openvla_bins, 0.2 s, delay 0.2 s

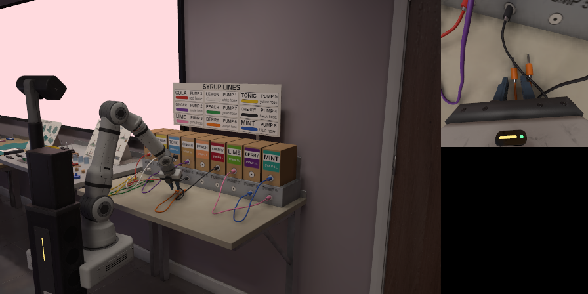R -243 215 1976, 15 74 66, 96 5 -28, 27. Base. Camera 639, 0 -98 -20

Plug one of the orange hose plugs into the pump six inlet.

129 132 132 128 128 128 61 128 128 128
